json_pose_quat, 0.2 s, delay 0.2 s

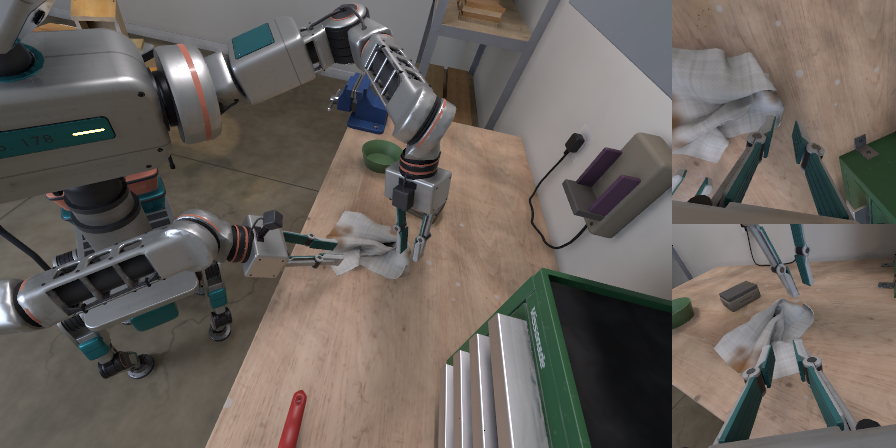R 537 405 938, 19 89 -41, 98 -21 0, 28. L 614 546 963, 23 6 -97, 94 25 24, 26. Camera 858 160 1459, -54 41 -73, 51 85 11
{"right": {"position": [0.537, 0.405, 0.938], "rotation": [0.342, -0.652, -0.528, -0.423], "gripper": 0.028}, "left": {"position": [0.614, 0.546, 0.963], "rotation": [0.074, 0.603, 0.789, 0.096], "gripper": 0.026}}

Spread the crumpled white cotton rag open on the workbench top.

{"right": {"position": [0.539, 0.409, 0.927], "rotation": [0.342, -0.652, -0.527, -0.424]}, "left": {"position": [0.616, 0.546, 0.951]}}
